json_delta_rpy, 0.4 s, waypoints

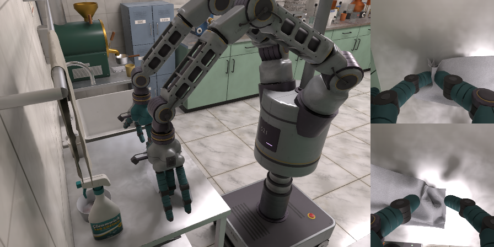R 755 -220 927, 0 -4 -100, 15 -99 4, 47, tips 0 -39 232, 37 162 208, 0 36 235, -37 165 206. L 779 129 929, 0 4 -100, -3 -100 -4, 0, tips 0 18 232, 37 -136 228, 0 -10 235, -37 -125 232. Camera 1034 856 1695, -36 -78 -52, -91 42 0

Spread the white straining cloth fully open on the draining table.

{"right": {"position": {"x": -0.1, "y": 0.0, "z": 6.0}, "rotation": {"roll": -0.1, "pitch": 0.3, "yaw": 0.0}, "grip": 0.24, "thumb": {"thumb_x": 0.0, "thumb_y": -0.7, "thumb_z": -0.1}, "index": {"index_x": 0.0, "index_y": 1.8, "index_z": -2.4}, "middle": {"middle_x": 0.0, "middle_y": 0.4, "middle_z": -0.1}, "ring": {"ring_x": 0.0, "ring_y": -0.1, "ring_z": 0.1}}, "left": {"position": {"x": 0.0, "y": 0.1, "z": 0.0}, "thumb": {"thumb_x": 0.0, "thumb_y": -11.7, "thumb_z": -4.2}, "index": {"index_x": 0.0, "index_y": -6.3, "index_z": -4.1}, "middle": {"middle_x": 0.0, "middle_y": 16.4, "middle_z": -7.1}, "ring": {"ring_x": 0.0, "ring_y": -0.3, "ring_z": -0.1}}}
